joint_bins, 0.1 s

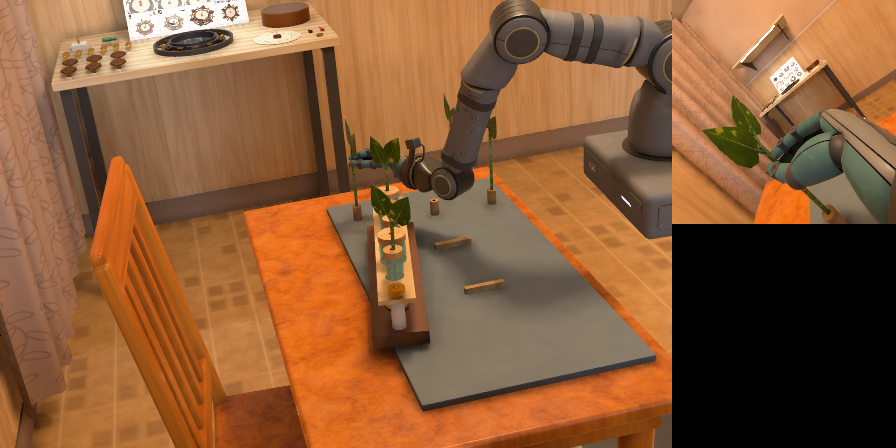R joints 4 67 -13 98 42 -68 88, 582 -246 140, 98 -21 -4, -21 -98 0, 3, tips 13 31 104, 18 47 105, 4 48 105. Torso joints 572. Base. Camera 752 1483 845, -6 -90 -43, -99 12 -11

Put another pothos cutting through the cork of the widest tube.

127 125 128 131 128 128 128 1 128 128 128 128 128 128 128 128 128 128 128 128 128
